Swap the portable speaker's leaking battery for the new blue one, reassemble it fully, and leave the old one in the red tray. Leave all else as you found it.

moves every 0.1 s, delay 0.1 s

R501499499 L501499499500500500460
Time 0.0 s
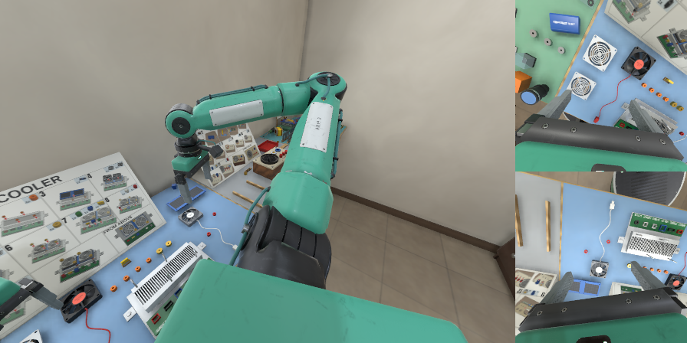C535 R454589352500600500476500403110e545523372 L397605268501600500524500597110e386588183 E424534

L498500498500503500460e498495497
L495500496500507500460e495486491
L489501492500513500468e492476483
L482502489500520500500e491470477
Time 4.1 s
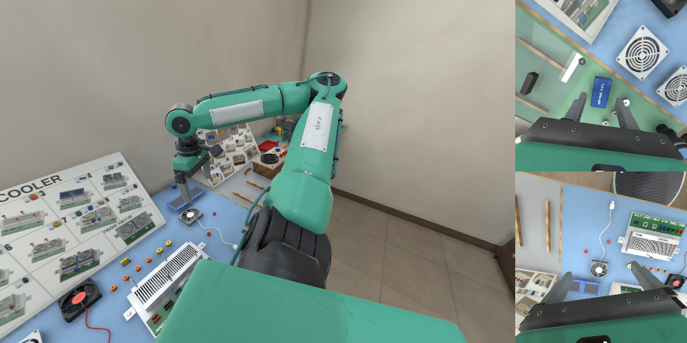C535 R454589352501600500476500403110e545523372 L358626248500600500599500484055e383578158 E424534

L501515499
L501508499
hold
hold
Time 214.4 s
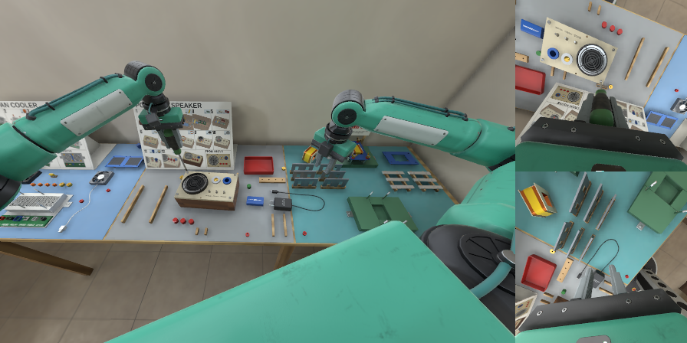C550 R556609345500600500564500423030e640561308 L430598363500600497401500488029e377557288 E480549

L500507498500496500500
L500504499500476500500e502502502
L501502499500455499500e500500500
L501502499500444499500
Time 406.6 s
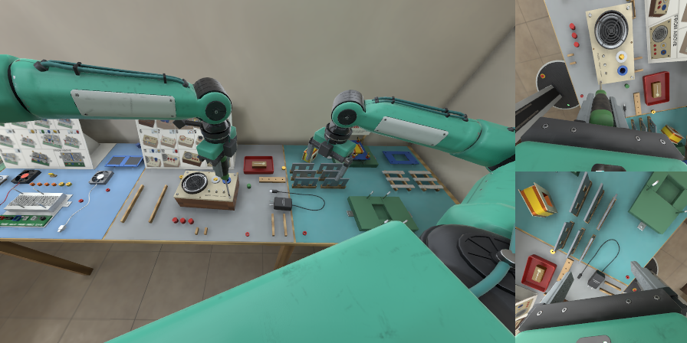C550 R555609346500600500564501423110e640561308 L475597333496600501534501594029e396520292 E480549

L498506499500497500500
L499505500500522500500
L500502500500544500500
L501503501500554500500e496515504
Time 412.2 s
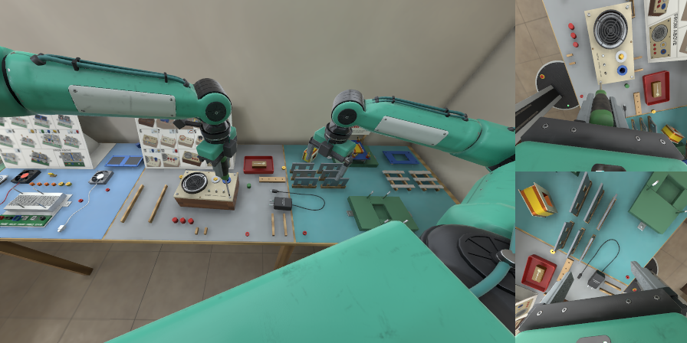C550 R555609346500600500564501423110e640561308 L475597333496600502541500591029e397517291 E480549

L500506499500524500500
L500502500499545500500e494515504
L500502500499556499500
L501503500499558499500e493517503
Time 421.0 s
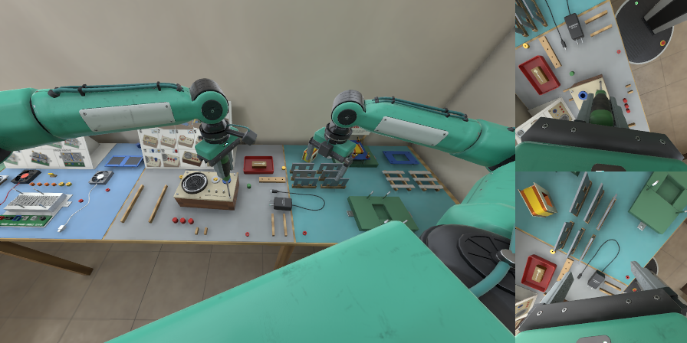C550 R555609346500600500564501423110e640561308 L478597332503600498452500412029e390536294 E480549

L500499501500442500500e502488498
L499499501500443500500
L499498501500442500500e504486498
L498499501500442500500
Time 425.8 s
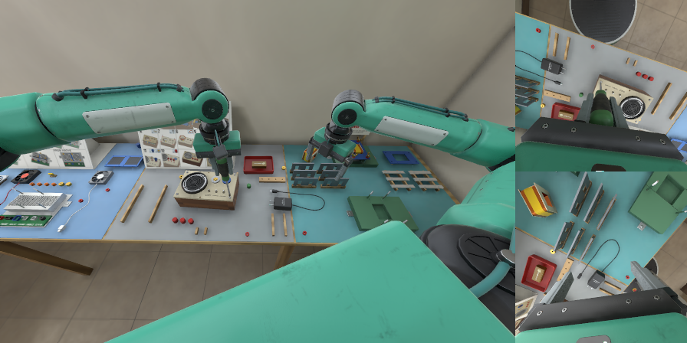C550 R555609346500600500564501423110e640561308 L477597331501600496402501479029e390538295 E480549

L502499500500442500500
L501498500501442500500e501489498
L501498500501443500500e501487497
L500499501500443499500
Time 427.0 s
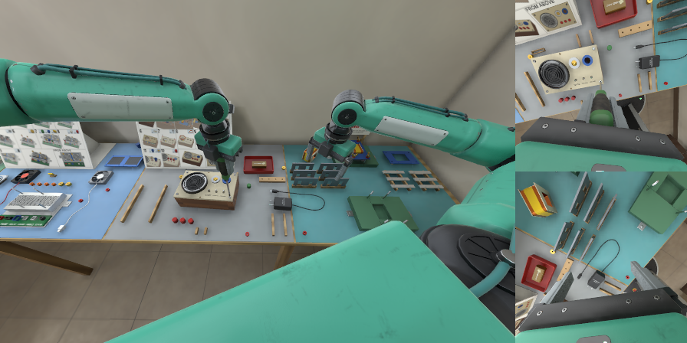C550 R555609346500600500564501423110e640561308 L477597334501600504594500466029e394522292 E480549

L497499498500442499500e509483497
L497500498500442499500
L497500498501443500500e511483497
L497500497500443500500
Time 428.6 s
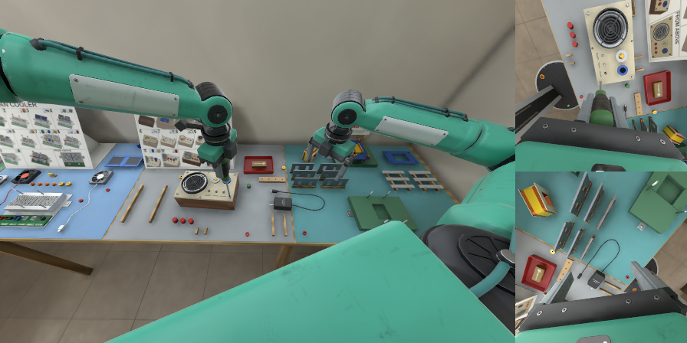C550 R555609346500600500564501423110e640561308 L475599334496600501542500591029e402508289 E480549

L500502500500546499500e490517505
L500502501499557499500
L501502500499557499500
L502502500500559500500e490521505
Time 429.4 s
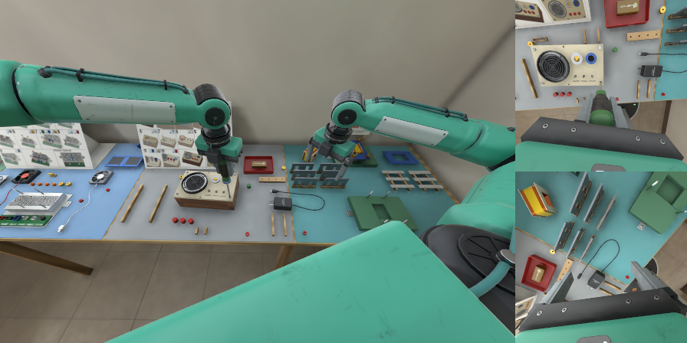C550 R555609346500600500564501423110e640561308 L477599334501600503593501463029e395521292 E480549

L502502497500559499500
L501502497500559499500e494518503
L501502497500558499500
L500502497500559499500e496517503
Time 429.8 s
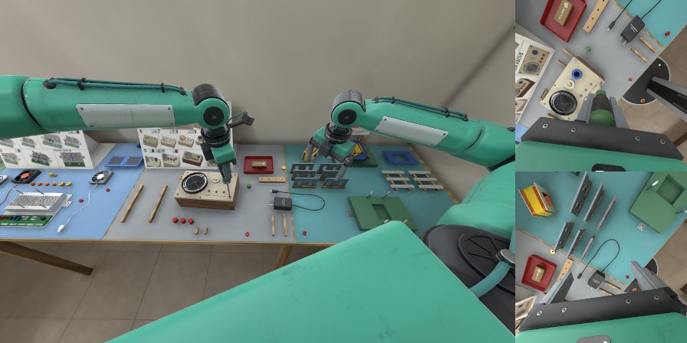C550 R555609346500600500564501423110e640561308 L478599333503600501532500405029e392528293 E480549

L500502497500558499500
L499502497500558499500e497516503
L499503497500559499500
L498503497500559499500e498513502
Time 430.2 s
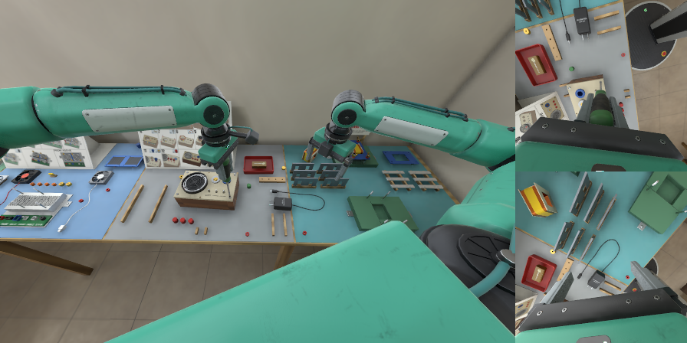C550 R555609346500600500564501423110e640561308 L477600332503600498449500414029e391534295 E480549

L498503497500559499500
L497503498500559499500
L497502499500559499500e499512502
L497503499500558499500
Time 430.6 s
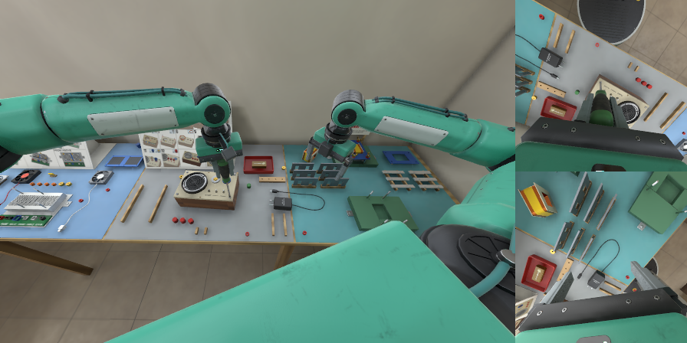C550 R555609346500600500564501423110e640561308 L477599332500600496401500484029e391538296 E480549

L498502499500554499500e501508502
L498496499500534499500
L499491499500507499500
L501491499500477499500
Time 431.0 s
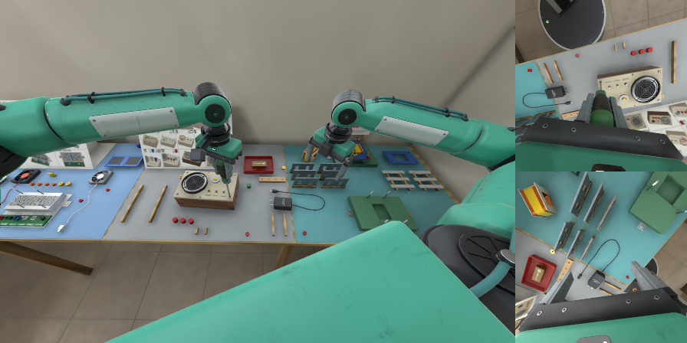C550 R555609346500600500564501423110e640561308 L476598332499600496410500543029e391540296 E480549

L501495498500454500500e501492499
L502498498500444500500e502490499
L502498499501443500500
L501499499501442500500e501490498
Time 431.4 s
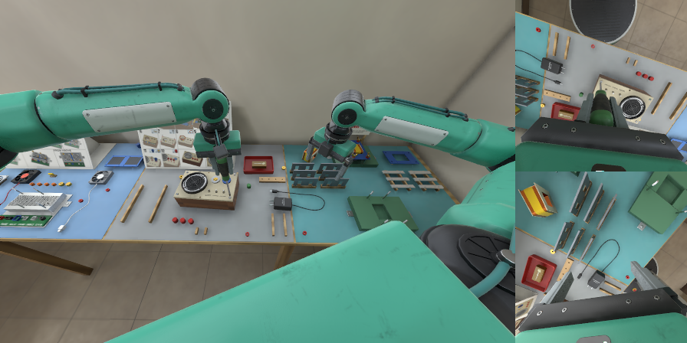C550 R555609346500600500564501423110e640561308 L477597332501600496402500478029e391537295 E480549

L501499500500442500500
L501499500500443500500e501490498
L501499501500443500500
L501498501501442500500e504486498
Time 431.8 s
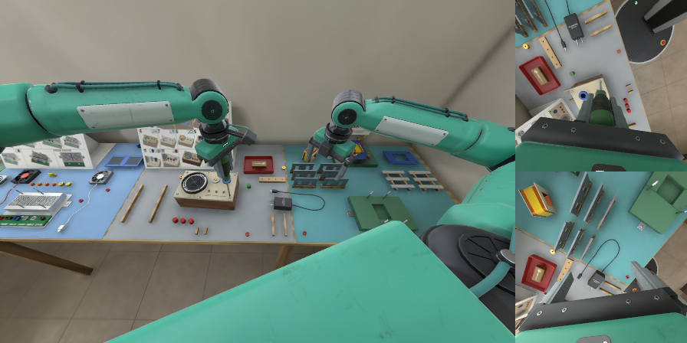C550 R555609346500600500564501423110e640561308 L477597332503600499452500412029e391533294 E480549

L500499501500442499500
L499498501500442499500e503485497
L498499501500443500500
L498498500500443500500e508484498
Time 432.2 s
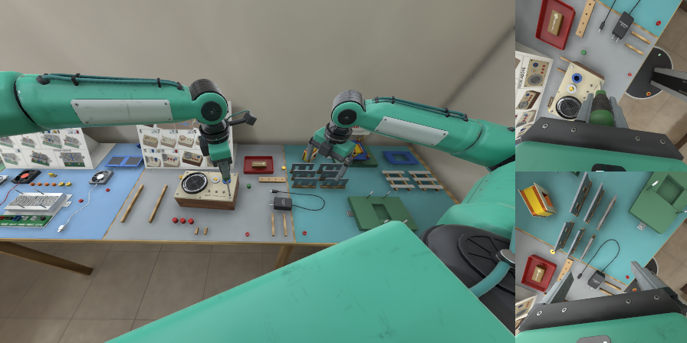C550 R555609346500600500564501423110e640561308 L478597334504600502536500407029e392527293 E480549

L498499500500442500500
L497499500501442500500e508484497
L497499500501443500500
L497498499500443499500e510483497
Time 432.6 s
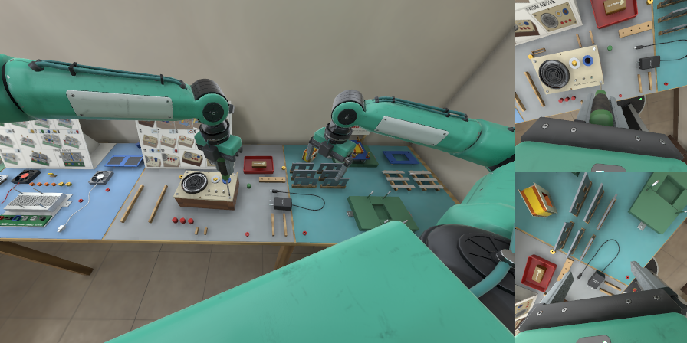C550 R555609346500600500564501423110e640561308 L477597334501600504594501467029e395519291 E480549

L497499498500443499500
L497499498500442500500e512482497
L497500498500443500500
L498500497500443500500e513483496
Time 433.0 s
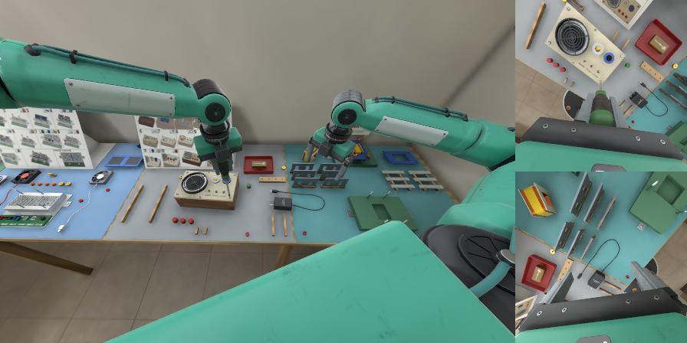C550 R555609346500600500564501423110e640561308 L476597334498600503581500559029e400510289 E480549

L498500496500447500500
L498499497501466500500
hold
hold
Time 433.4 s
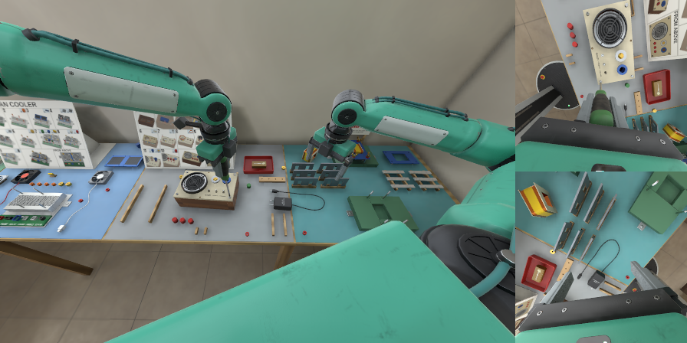C550 R555609346500600500564501423110e640561308 L475597333497600502541500591029e403505288 E480549

L499499499500500500500
hold
L500500499
L499502499
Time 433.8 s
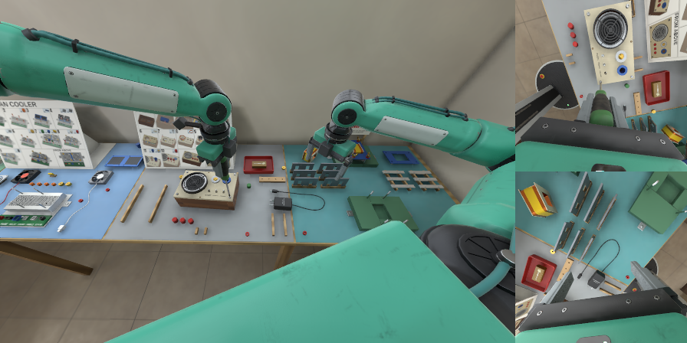C550 R555609346500600500564501423110e640561308 L475597334497600502541500591029e403505288 E480549

L499505498
L499506498500504500500
L500504499500524500500e497510505
L501502501500545500500e492516506
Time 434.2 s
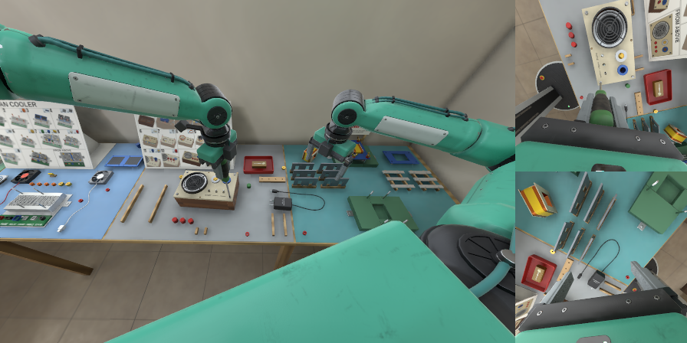C550 R555609346500600500564501423110e640561308 L475599334497600502547500588029e403506288 E480549

L501502501500555500500
L501502501499559500500e486522506
L501502500500558499500
L502502499500558500500e490522506
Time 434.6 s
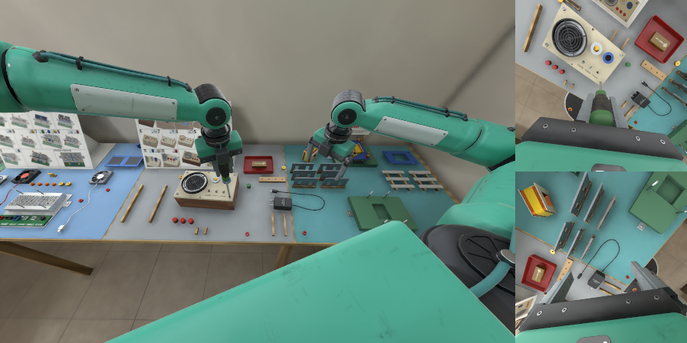C550 R555609346500600500564501423110e640561308 L476599334499600503597500526029e399513290 E480549

L502502499500558500500e492519505
L502502498500558500500
L501502498500558499500e492520504
L501502498500559499500
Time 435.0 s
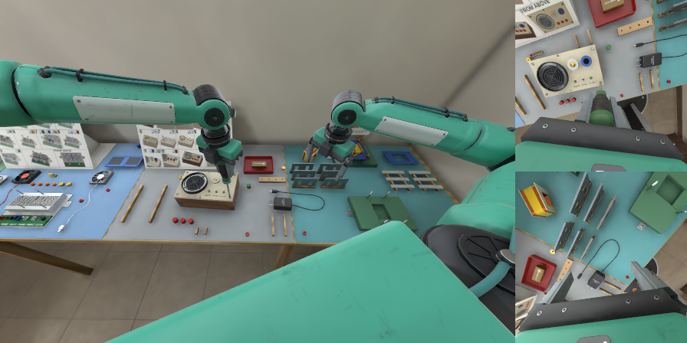C550 R555609346500600500564501423110e640561308 L477600334501600503583501444029e395521292 E480549

L501502497500558499500e494519504
L500502497500558500500
L500502497500558500500e495517503
L499502497500558499500
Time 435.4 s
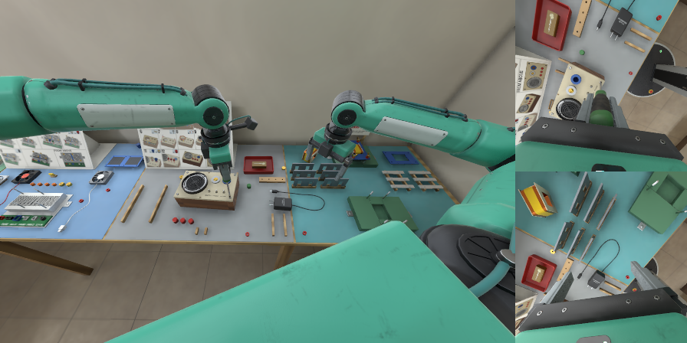C550 R555610346500600500564501423110e640561308 L478600333503600500511500401029e392528293 E480549

L499502497500559499500e497516503
L498502497500558499500
L498502497500558500500e499513503
L498502497500558500500
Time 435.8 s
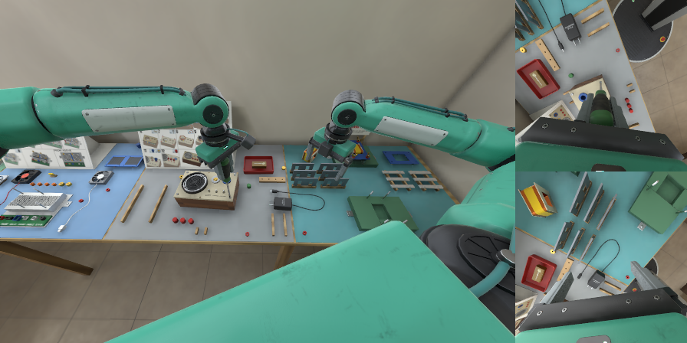C550 R555609346500600500564501423110e640561308 L477600332502600497424500435029e391535295 E480549

L497502498500558500500e500512503
L497502498500559499500
L497502499500558499500e500510502
L497501499500555500500
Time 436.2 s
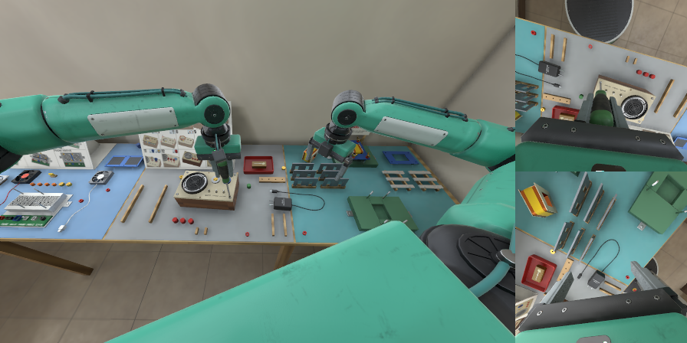C550 R555609346500600500564501423110e640561308 L476600332500600496400500505029e391538295 E480549

L498496499500534500500
L499491499500507500500
L500491499501477499500e500490498
L502495498501454500500e502490499
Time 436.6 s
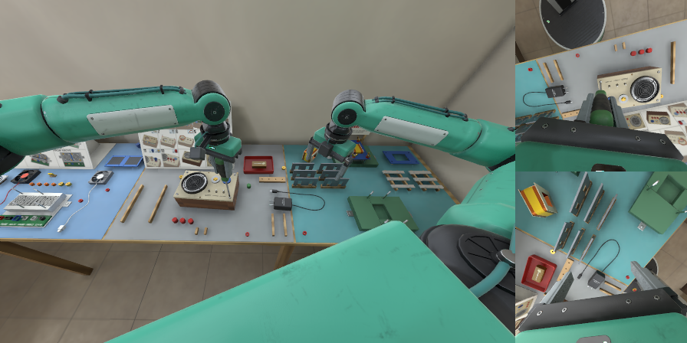C550 R555609346500600500564501423110e640561308 L476598332499600496407500538029e391539295 E480549

L502498498500444500500e501493499
L502499499500443500500
L501498500500443499500e499490497
L501499500500442500500
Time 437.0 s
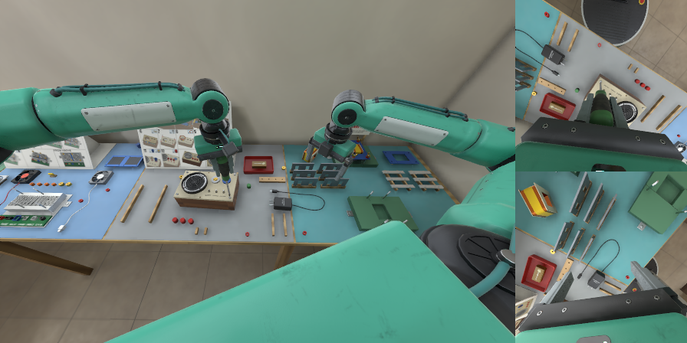C550 R555609346500600500564501423110e640561308 L477597332502600497409500458029e391536295 E480549

L501499500500443500500e502488498
L502499500501443500500
L500499500501443500500e503486497
L500499501500442500500
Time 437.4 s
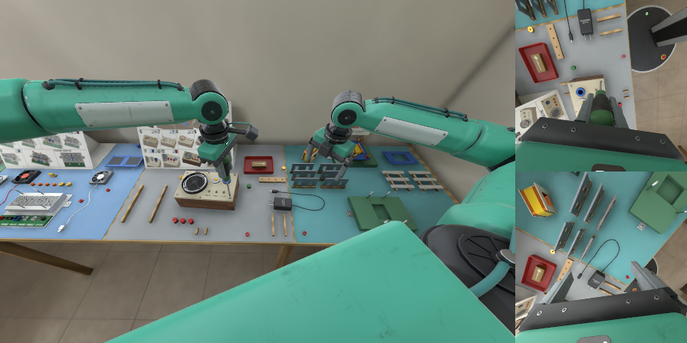C550 R555610346500600500564501423110e640561308 L478597333504600499472500404029e391530293 E480549

L499498501500442499500e505485497
L499498501500442500500
L498498500500443500500e507484497
L497499501500442500500
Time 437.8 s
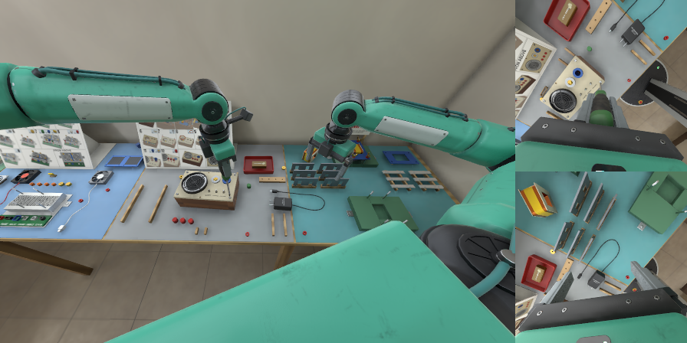C550 R555609346500600500564501423110e640561308 L477597334503600502564500423029e394521291 E480549

L497499500500443500500e508483497
L497499499500443500500
L497499499501443500500e511482497
L497499499501443500500
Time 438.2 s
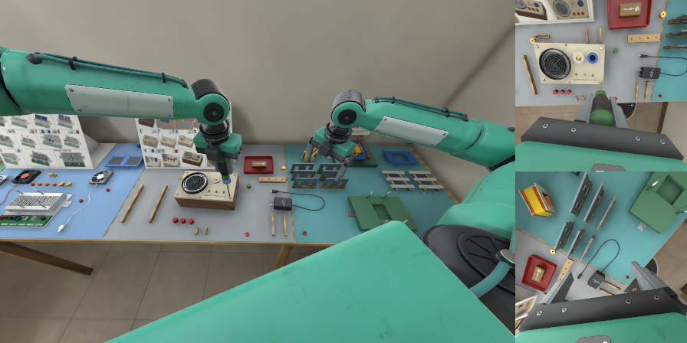C550 R555609346500600500564501423110e640561308 L476597334500600503599500487029e396516290 E480549

L497499498501442500500e513482496
L497500497500442499500e514482496
L498499497500442499500
L498499497500447500500e515484496
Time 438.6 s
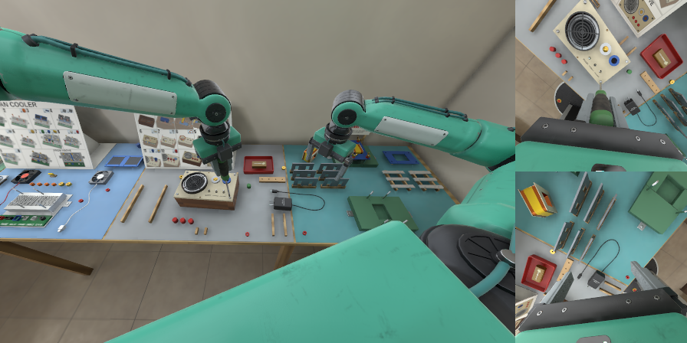C550 R555609346500600500564501423110e640561308 L475597334498600503574500567029e401507288 E480549

L498500497500466500500
hold
hold
L499499499500500500500
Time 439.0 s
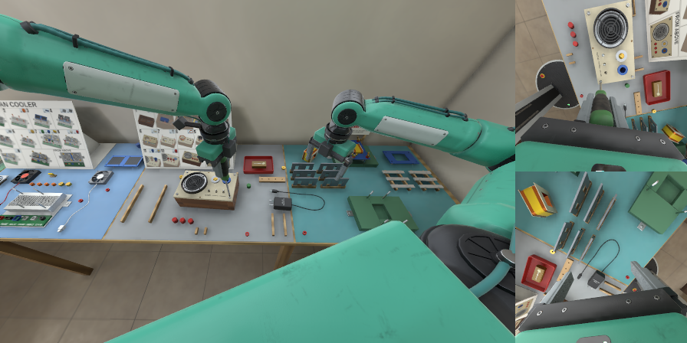C550 R555609346500600500564501423110e640561308 L475597333497600501541500591029e405502287 E480549

hold
L500504499
L500509498
L499507498
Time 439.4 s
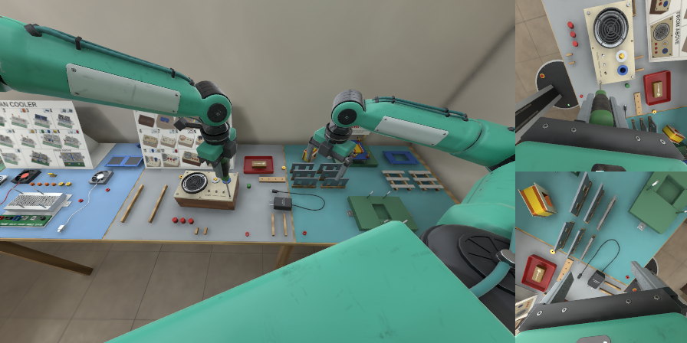C550 R555609346500600500564501423110e640561308 L475599334497600501541500591029e405503288 E480549

hold
L499502499500500500500
hold
L499502499500503500500
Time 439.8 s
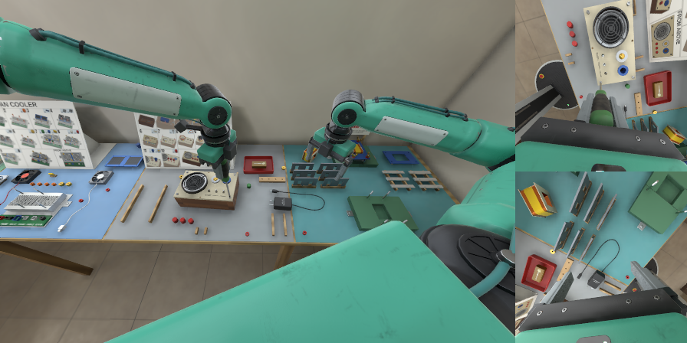C550 R555609346500600500564501423110e640561308 L475600334497600501541500591029e405504288 E480549

L500502499500521500500
L500502500500541500500e491515506
L501502500500551500500
L501502500500553500500e488520506
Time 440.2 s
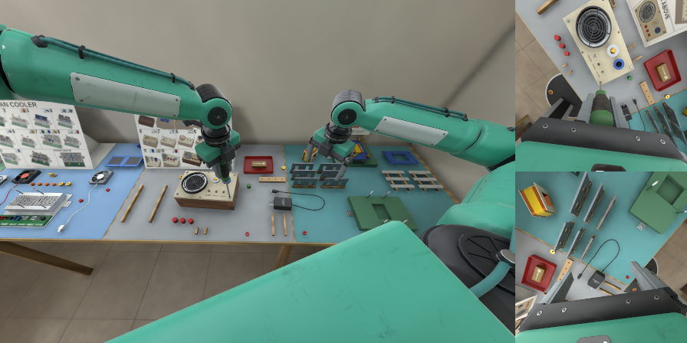C550 R555609346500600500564501423110e640561308 L476600334497600503580500560029e402508289 E480549

L501502500500553500500
L501502500500553499500e490520506
L501502499500553499500
L502502499500552500500
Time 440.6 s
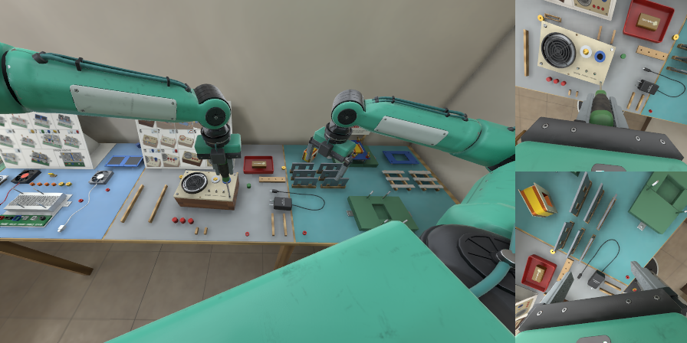C550 R555609346500600500564501423110e640561308 L476600334500600503600500496029e398514290 E480549

L502502498500552500500e492519505
L501502498500553499500
L501502498500553499500e492518503
L501502498500553499500
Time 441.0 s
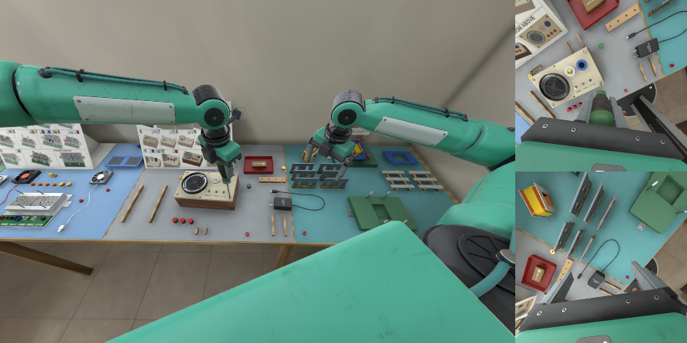C550 R555609346500600500564501423110e640561308 L477600334502600502569500427029e394521292 E480549

L500502497500552499500e494517503
L500502497500551499500
L500502497500543499500
L500502497500536499500e498512503
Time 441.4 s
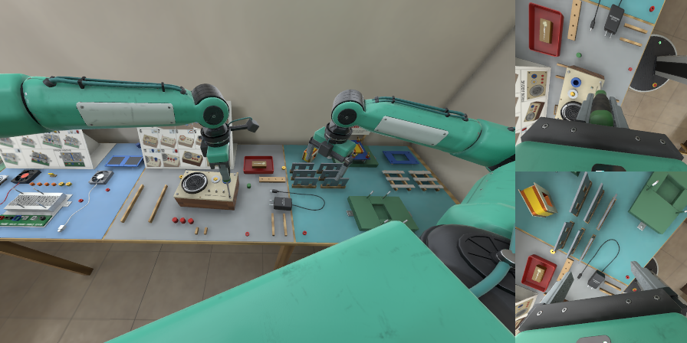C550 R555609346500600500564501423110e640561308 L478599333503600500501500400029e392527293 E480549

L499502498500532499500
L499502498500531499500
L499502498500530499500e499509502
L499502497500531499500
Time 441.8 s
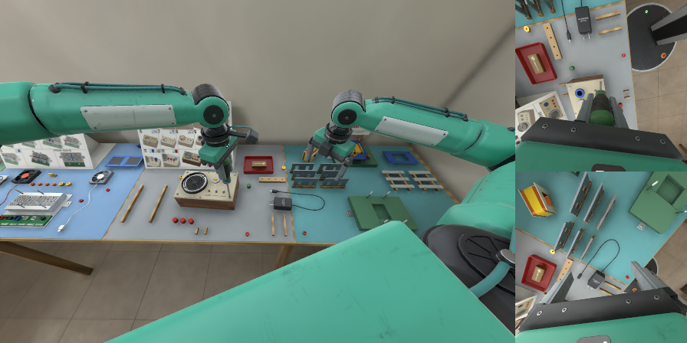C550 R555609346500600500564501423110e640561308 L477600333503600498450499413029e392532294 E480549

L499502497501531499500
L499502498500530499500
L499502498500523499500e501506502
L499502498500516499500
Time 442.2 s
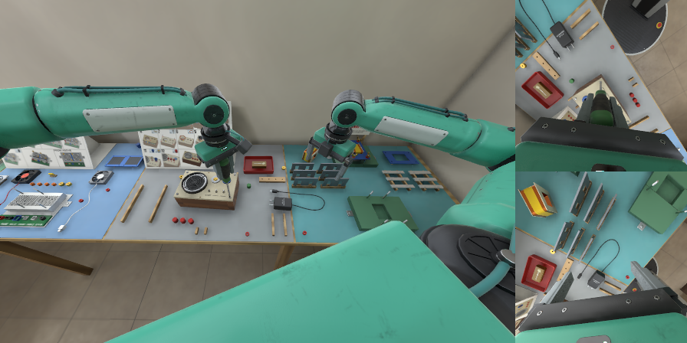C550 R555609346500600500564501423110e640561308 L477600332502600497421500439029e391534295 E480549

L499502498500513499500
L499502499500511500500
L499502499500511500500
L499499499500499500500
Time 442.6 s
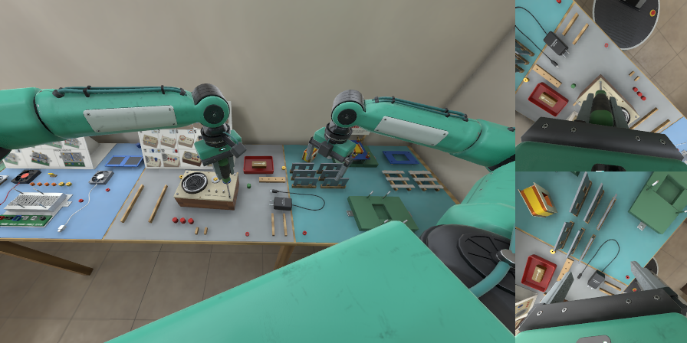C550 R555609346500600500564501423110e640561308 L477600332502600497413500450029e391534295 E480549

hold
hold
hold
hold
L499490498
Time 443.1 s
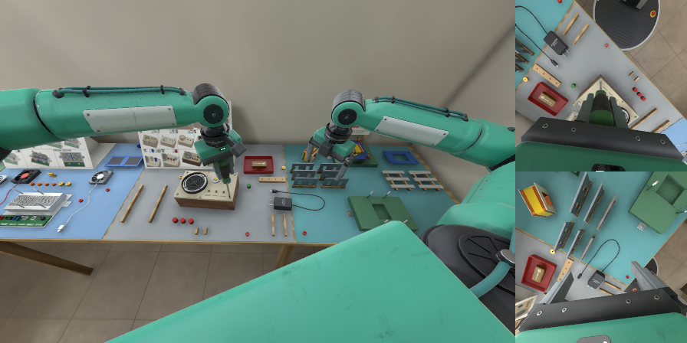C550 R555609346500600500564501423110e640561308 L477600332502600497415500448029e391535295 E480549

L499483499501496500500
L500484501501477500500e501487497
L501492504500457499500e503487498
L502496509500447499500e505488499
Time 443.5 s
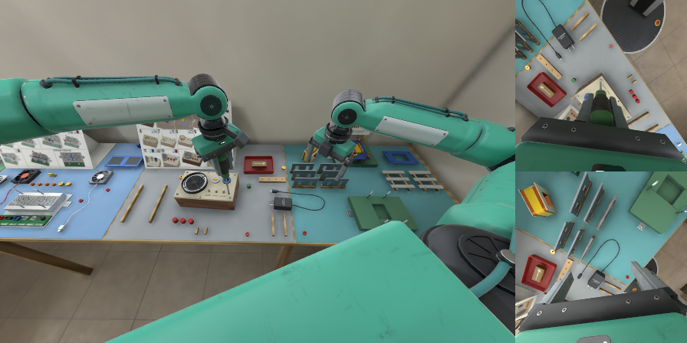C550 R555609346500600500564501423110e640561308 L477595333503600498429500430029e391531294 E480549

L501498513500445500500e508489501
L501499517500445500500e510490502
L500499520501445500500e512490503
L500499521501444500500e513491503
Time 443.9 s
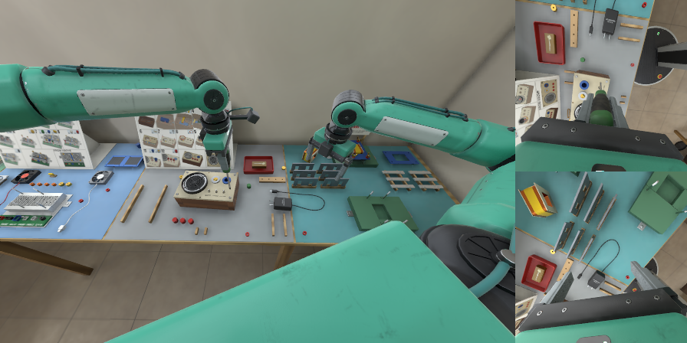C550 R555609346500600500564501423110e640561308 L478594341504600501514500401029e395525294 E480549

L500499522501445500500e515491504
L500499523501445500500e517492505
L500498523501445500500e518491505
L499498521501446499500e518491504
